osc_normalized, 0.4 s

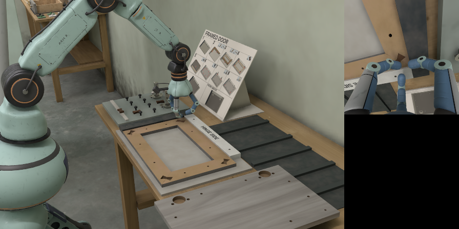R 516 17 25, 0 0 -100, 71 70 0, 22, tips 0 -9 138, 20 12 133, -21 12 132. Base. Camera -71 -1340 699, 34 84 -41, 92 -40 -5

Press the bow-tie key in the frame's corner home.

[0.000, 0.000, 0.000, 0.000, 0.000, 0.000, 0.75, 0.000, 0.031, -0.008, 0.000, 0.000, 0.000, 0.000, 0.000, 0.000, 0.000, 0.000, 0.000]
